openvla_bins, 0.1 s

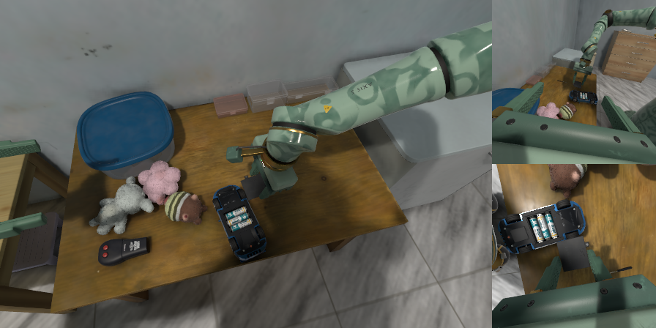R 32 43 585, -22 47 86, -36 -85 38, 50. L -300 24 355, 88 -22 42, 40 82 -40, 110. Camera 609, 0 -53 -85

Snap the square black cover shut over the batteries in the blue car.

121 139 122 120 124 128 105 128 128 128 128 128 128 255
